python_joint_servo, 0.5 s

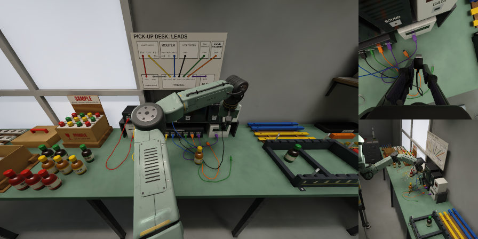R joints -21 109 82 87 -99 -89 -49, 774 -243 193, 22 -7 -97, -31 -95 0, 20. Torso joints 609. Base. Head 0 33. Camera 245 0 579, 84 0 -54, 0 -100 0
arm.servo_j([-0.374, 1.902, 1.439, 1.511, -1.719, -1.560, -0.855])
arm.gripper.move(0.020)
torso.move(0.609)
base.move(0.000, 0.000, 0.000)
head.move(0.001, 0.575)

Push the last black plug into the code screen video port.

arm.servo_j([-0.612, 1.896, 1.416, 1.573, -1.722, -1.570, -0.888])
arm.gripper.move(0.000)
torso.move(0.610)
